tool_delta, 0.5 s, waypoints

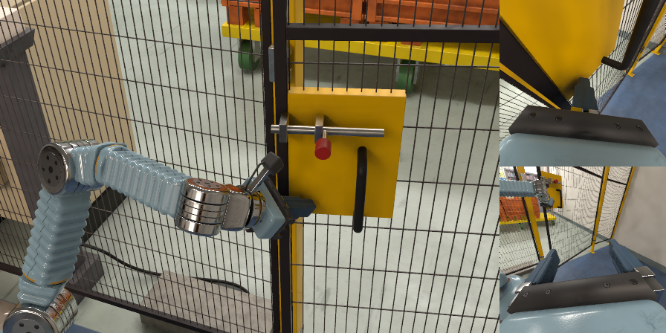R -391 646 232, 87 7 49, 49 -27 -83, 94. L 63 666 806, 73 46 51, 41 30 -86, 0. Camera 1621, -3 58 81, 100 5 0

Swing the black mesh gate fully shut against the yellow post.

R500500500500500500500 L511410577498500493501
